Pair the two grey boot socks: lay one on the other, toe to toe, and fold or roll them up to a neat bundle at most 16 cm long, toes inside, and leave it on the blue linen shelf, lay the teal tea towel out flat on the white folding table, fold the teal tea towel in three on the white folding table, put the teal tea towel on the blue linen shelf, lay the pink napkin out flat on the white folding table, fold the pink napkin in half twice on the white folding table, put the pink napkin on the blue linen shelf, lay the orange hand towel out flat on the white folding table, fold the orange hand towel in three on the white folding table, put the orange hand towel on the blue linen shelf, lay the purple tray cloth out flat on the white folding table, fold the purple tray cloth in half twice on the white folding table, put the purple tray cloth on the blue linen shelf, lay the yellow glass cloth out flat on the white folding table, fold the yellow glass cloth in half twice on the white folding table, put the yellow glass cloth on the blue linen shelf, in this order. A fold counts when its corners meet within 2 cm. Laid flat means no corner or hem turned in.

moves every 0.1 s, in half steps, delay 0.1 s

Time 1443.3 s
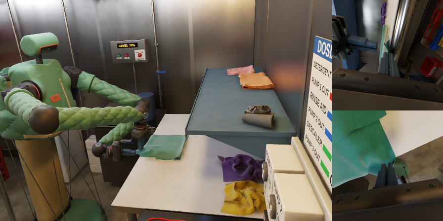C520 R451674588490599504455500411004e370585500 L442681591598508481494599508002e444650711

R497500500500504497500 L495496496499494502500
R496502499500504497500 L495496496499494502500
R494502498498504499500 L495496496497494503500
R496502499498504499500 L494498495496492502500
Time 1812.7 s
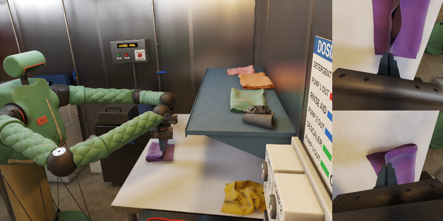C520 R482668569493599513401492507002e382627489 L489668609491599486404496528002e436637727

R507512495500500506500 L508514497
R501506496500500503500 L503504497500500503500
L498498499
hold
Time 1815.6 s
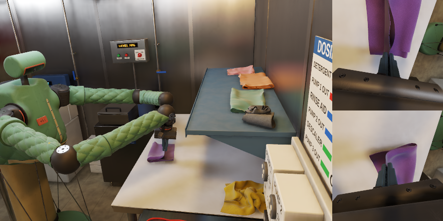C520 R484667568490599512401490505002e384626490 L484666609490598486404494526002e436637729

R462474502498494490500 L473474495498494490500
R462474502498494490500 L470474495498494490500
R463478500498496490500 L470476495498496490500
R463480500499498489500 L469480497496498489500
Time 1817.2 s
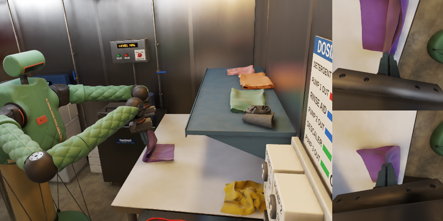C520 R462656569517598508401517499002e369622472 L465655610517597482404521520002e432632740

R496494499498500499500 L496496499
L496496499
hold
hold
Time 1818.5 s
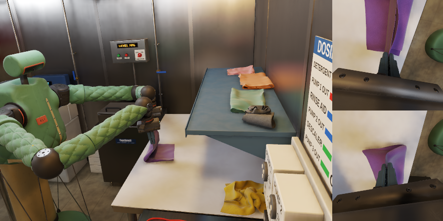C520 R471656568510599509401511499002e373622477 L473656610511598482403515521002e433633738

R527512496501500511500 L527512499501500511500
R527516496501500511500 L525516498500498513500
R525520498501500511500 L525518498501500511500
R525522498501500511500 L525520498502500510500
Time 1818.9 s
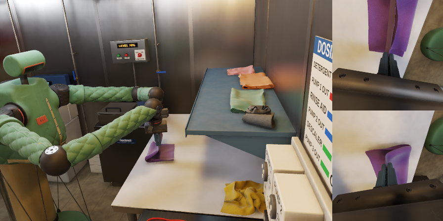C520 R478660568502600510400502499002e378622483 L479660610503598482402506520002e434634735

R525522498501500511500 L525524498502500510500
R524524497501500508500 L523526498502500510500
R520526498501500508500 L521524497501500508500
R516526500501500508500 L518522494501500508500
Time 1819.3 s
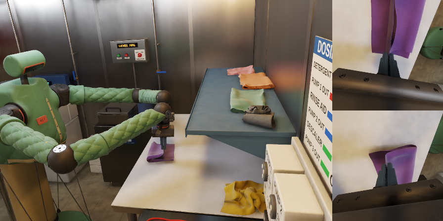C520 R484666567494599511400494499002e383624489 L485666610495598484402498521002e435636731

R513526500501500508500 L514522496501500508500
R511526499501500508500 L510522495501500508500
R507520498499500507500 L505518497499498507500
R503512500499500504500 L503514497500500506500
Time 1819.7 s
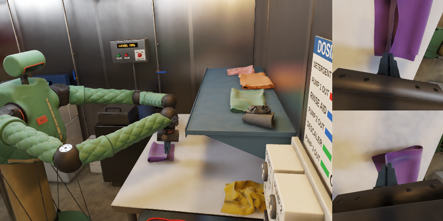C520 R487672568487599511401487499002e386627494 L489671609488598484403492521002e436639728

R500504500
L498498499
hold
R497496497502500501500
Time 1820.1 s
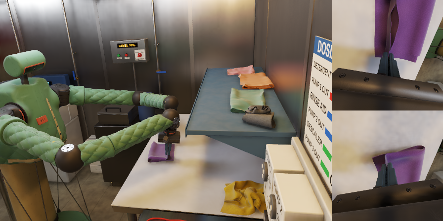C520 R488674568486598510401486499002e387627495 L489673609486598484403490521002e436640727

hold
R498498499
hold
hold
hold
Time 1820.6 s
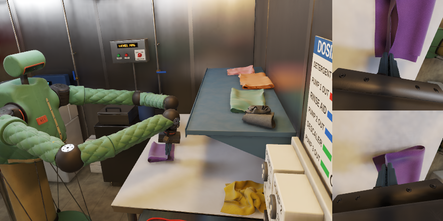C520 R488674568485598511401485499002e387628496 L490673609486598484403490521002e436640727

L498496499
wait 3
R498498499500500503500 L498500499500500506500
R503502497501500508500 L501504498502500510500
R505506497500500516500 L501506498501498514500
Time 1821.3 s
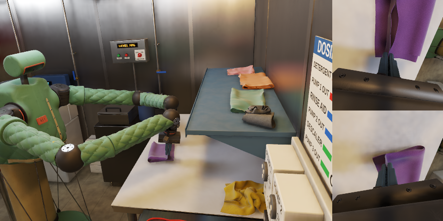C520 R488674568484598511401484499002e388628496 L490673609485598484403488521002e436640726

R507508498502500520500 L501508498502498520500
R507508498500500521500e536494557 L504508498502500523500
R508508497502500523500e536480560 L504506498502500523500e511506457
R507504495502500520500 L506504500502500520500
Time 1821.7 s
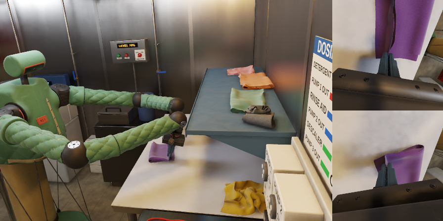C520 R490676567470595512404470499002e392627503 L491675609472595485405475520002e437642722

R504500495501500514500e530488554 L504500498500500516500
R501502496499500510500 L501504498501500511500
R501496496499500507500e522490542 L503500500502500507500
R501500498 L503498500502500504500
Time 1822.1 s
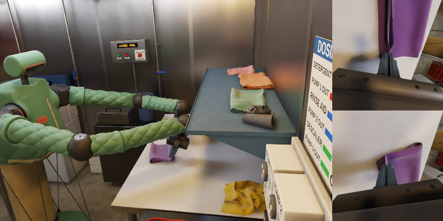C520 R492677566459590513409459499002e396623510 L493677609460590485409463520002e438642717

R504498498500500503514 L500498497500500503514
R504498498500500503504 L500496497500500503504
R503498500500498500508 L501498498500500500508
R503496500 L504496498
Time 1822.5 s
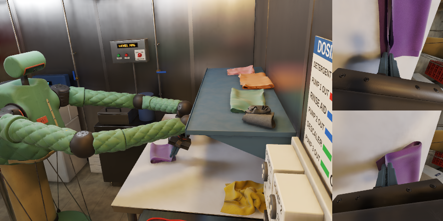C520 R493677566457589513410456499005e398621513 L493677609457589486410460520005e438643716

R504496498500500500514 L504494498500500500505
R504496498 L504494498
R501496498500500500503 L504496498500500500503
R504494498 L507496498
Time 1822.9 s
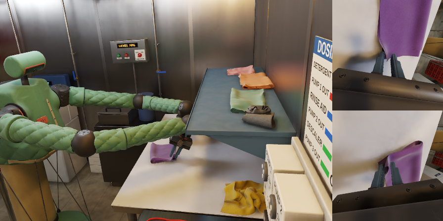C520 R495677566456589512410456499017e398621515 L495677609457589485410460520017e439643715

R506494500 L508494499
R506496500 L507496498
R508496499500500497500 L508496497500500497500
R513496498 L510496498
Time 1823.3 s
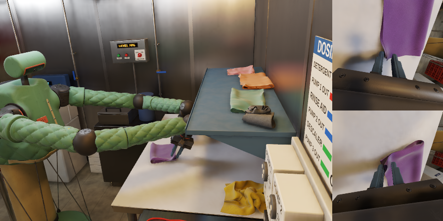C520 R496677566456589512410456498020e399621517 L497677609457589485410460520020e439642713

R513494498501500496500 L511496499501500496500
R513496498500500494500 L514496499500500494500
R511496496500500494500 L513494498500500494500
R511494499499500492500 L510494498501500493500
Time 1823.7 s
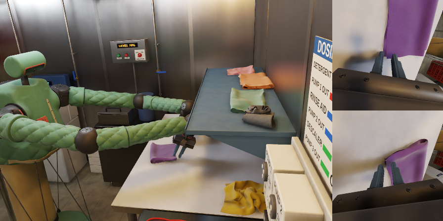C520 R500677566459590512409459499020e400620519 L500677608460590485409463520020e439641712

R510492501499500492500 L508492497499500492500
R507488501499500489500 L510486498499500489500
R504482501499500486500 L510482498499500486500
R507474498499500483500 L508474497499500483500e504484495
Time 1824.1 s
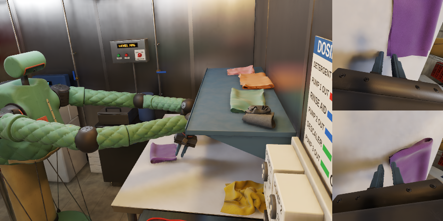C520 R503676566465593512406465499020e400619519 L503676608465593485407469520020e440640712

R508470497498500480500 L507470498498500480500
R504474498499500483500 L504472501499500483500
R503478497500500487500 L504478501499500489500
L501488498500500494500
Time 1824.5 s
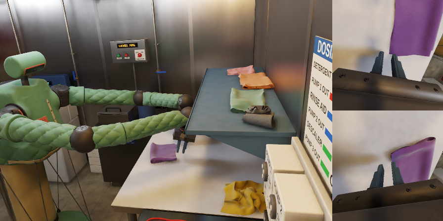C520 R505671566477597511403477499020e398615513 L505670608478596484404481520020e440636716

hold
R497498500
hold
L496496499500500500505
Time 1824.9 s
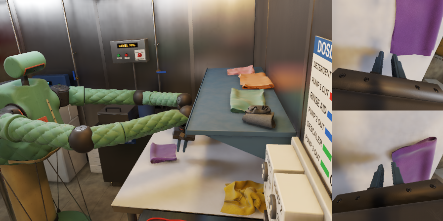C520 R505670566479597511402479499020e397615512 L506669608480597484403483520020e440635716

R487494494498502496500 L491496498498498499500
R478492489498502490503 L486496498497498497503
R466488481499502483500 L479496500494496495500
R456482478498504480495 L474494499491492495507
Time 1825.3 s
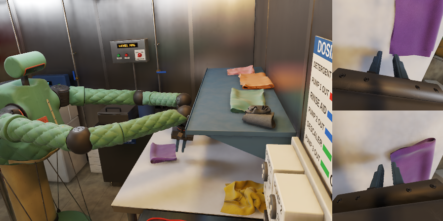C520 R503669565483598510401483500020e395614507 L504669608481597483403484520028e439636718

R445478472498504475500 L467494501488490495500
R442478469496504471490 L463494500487488494506
R438480465495504469500 L463496503487488494500
R438484468496504471497 L465494501487488494504
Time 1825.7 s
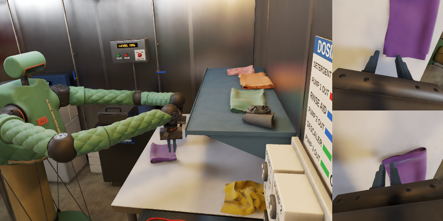C520 R493665559502600508400502503013e383612488 L498669608487596474401490513041e436640727

R441488468498504472500 L467496501487490494500
R442490466496504473500e438500437 L470498501487490497500e492518509
R447494470495504475500 L473502501488490498500
R450498476495504475500 L473504504487490497503
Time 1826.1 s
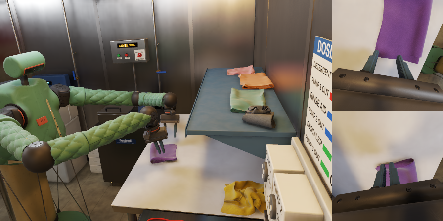C520 R480663552524597504403524505010e367611471 L491669609493593464400495506045e432644735

R452500483495504478500 L475506502486492498500
R455496482495504478497 L477506502487492500500
R455496482495504478500 L477508502487490500500
R455496482495502478495 L477508502487490497500
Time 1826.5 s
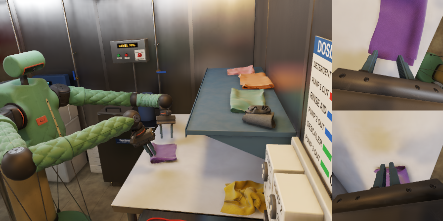C520 R470663548542591500409542507003e355611461 L486670609498589455400497499048e428648742

R458496485496502480500 L479512503488492498500
R460496485496504480500 L480514502490494499505e487516515
R468496486497504482500 L487514502493496499500
R472498484497502485500 L492512501496498499500
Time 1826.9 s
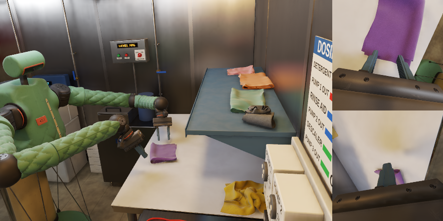C520 R461662544556583495417556508000e345613454 L482673610502585447400498493048e424651748

R476498488498502487500 L494514500497498500497
R478498492498502487500 L496514502
R483500496499502489500 L499512502
R487498497501502493500 L497508500
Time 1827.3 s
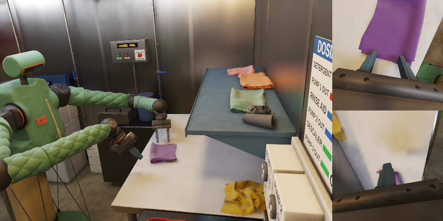C520 R456662541564576493424564508000e338616450 L481677610503584445400498492050e422653750

R493496499500502497500 L498504499
hold
hold
R497498500
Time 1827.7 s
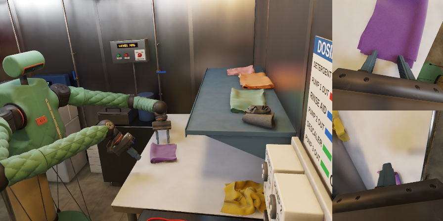C520 R455662541566574492426567509000e336617449 L481679610503584445400498492050e422654750

hold
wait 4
R500498500 L497498503
hold
R499498502
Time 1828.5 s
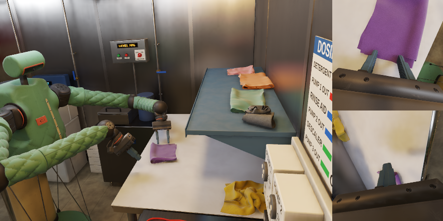C520 R455662541566574492426567509000e336617449 L481679610503584445400498492050e422654750

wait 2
L500498497
L500500497
L500500497
L498500496
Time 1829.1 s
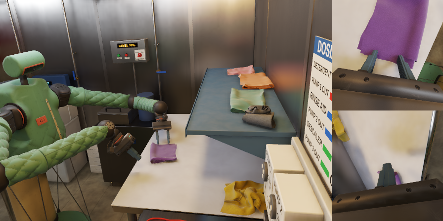C520 R455662541566574492426567509000e337617449 L482679610503584445400498492050e422654750

hold
hold
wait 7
L499500502
L499502502
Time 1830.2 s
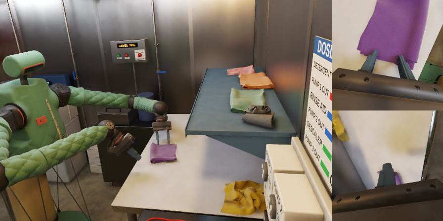C520 R455662541566574492426567509000e337617449 L482679609503584445400498492050e422654750

L497502500
L497502500
L497502500
L497504500
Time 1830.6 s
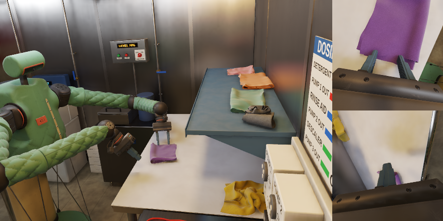C520 R455662541566574492426567509000e337617449 L482680609503584445400498492050e422655750

hold
L497502500
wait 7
L497502500501500498515
hold
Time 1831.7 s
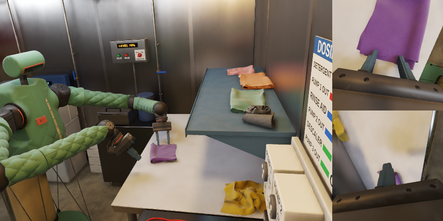C520 R455662541566574492426567509000e337617449 L482680609503584445400498492050e422655750

hold
hold
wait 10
L500504500502500501514
hold
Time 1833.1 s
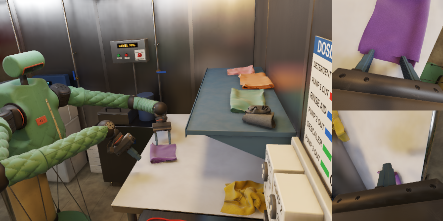C520 R455662541566574492426567509000e337617449 L482680609504584445400499492065e422655750

L497502500500500500500
hold
hold
hold
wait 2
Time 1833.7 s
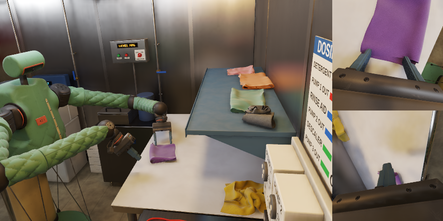C520 R455662541566574492426567509000e337617449 L482680609504584445400499492078e422655750

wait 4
L499504502
hold
hold
hold
L499494502
L499490502
L499484502
L497478500
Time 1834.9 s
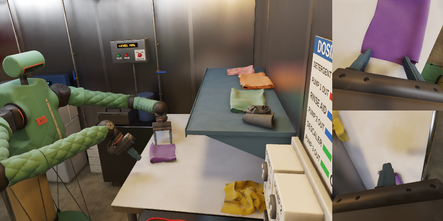C520 R455663541566575492426567509000e337617449 L482679610503584446400498492079e422654750

L497474500
L497474500502500501504
L497474500507502501500
L500476497513506500500
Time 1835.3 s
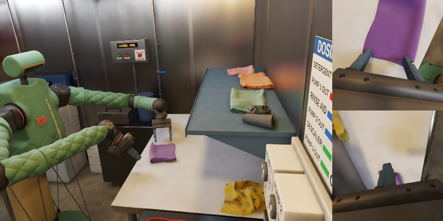C520 R455662541566574492426567509000e337617449 L482674610503584447400498492079e422653749

L501476493520508501500
L498478490527510502500
L497478485528512501500
L499482486528510501500
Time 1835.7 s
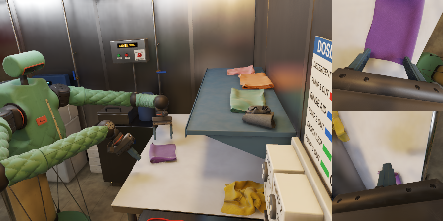C520 R455663541566575492426567509000e337617449 L482670608499592461400498498083e428647742

L498486487524508500505
L498490493517506499500
L498492499508504499500
hold
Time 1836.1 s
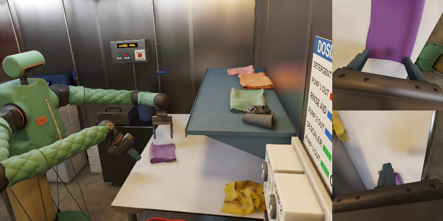C520 R455663541566575492426567509000e337617449 L482668605497597475400498503088e433641733

L497496503500500500497
hold
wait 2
L497498500
hold
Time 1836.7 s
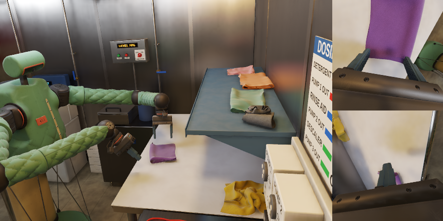C520 R455662541566574492426567509000e336617449 L482668605497597476400498504085e434641732

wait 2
L498498499500502500500
L500498497503506500504
L498498496503512500500
L498498493503518500500
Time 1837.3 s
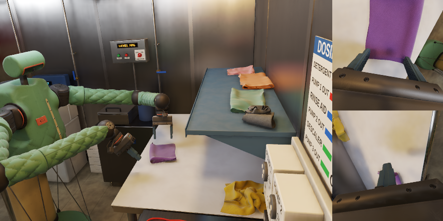C520 R455662541566574492426567509000e336617449 L482668605496597477400498507085e434641731

L498498490504522498500
L496496486505526497500e512490468
L496498486505532497500
L496498486505534497500
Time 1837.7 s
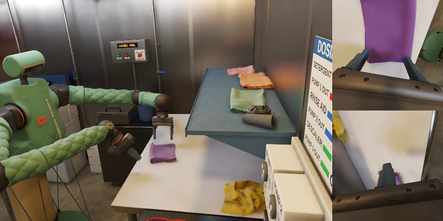C520 R455662541566575492426567509000e337616449 L482668602493598481403498525089e436639727

L497498485505536497500
L499496483505538497500
L499498483505538494500
L496498483505536494500
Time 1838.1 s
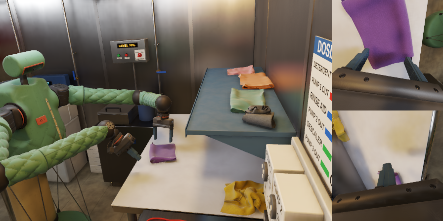C520 R455663541566575492426567509000e337616449 L482668599491599487414499550089e438637721

L496496483504536495500
L497496485504536495504
L498496487504534495500
L496496489504530495500
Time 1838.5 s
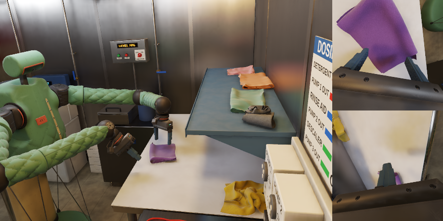C520 R455662541566574492426567509000e336616449 L481668595492599493431500572093e440635715

L497500492503528497497
L497502492501530496500e507494477
L497504492501530496500
L498502490501530496500
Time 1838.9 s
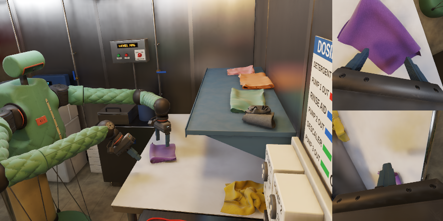C520 R455663541566574492426567509000e336617449 L481669592494600497449500586090e441633712

L498504490501532496500
L498506490501532496500
L497506492501530496500
L498506493501528496500
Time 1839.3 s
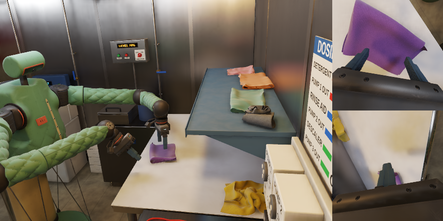C520 R455662541566574492426567509000e336617449 L481671590496600499470500596090e442633709

L497508495501526496500
L498510496500524497500
L498510496500520497500
L497512497500516497500
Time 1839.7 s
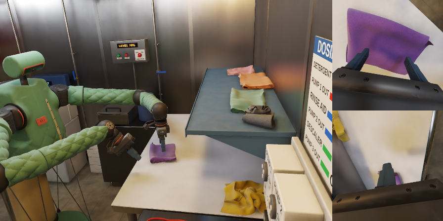C520 R455662541566574492426567509000e337617449 L481673588499600500489500599090e442633708

L496512499501510498500
L497510500500504500500
L499514502
L500518503
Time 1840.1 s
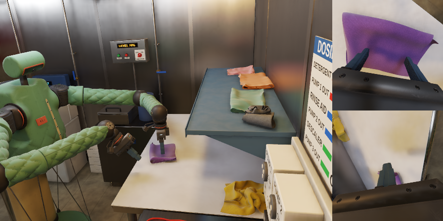C520 R455662541566574492426567509000e337617449 L480676587500600500496500600090e442634707

L499518502
L499512502
hold
hold
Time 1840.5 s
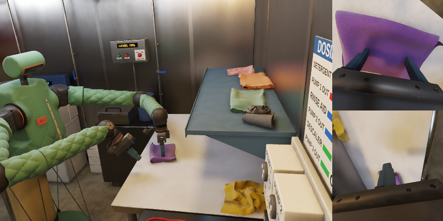C520 R455663541566574492426567509000e337617449 L481680587500600500495500600090e441636707

hold
hold
L497498503
hold
L499498504
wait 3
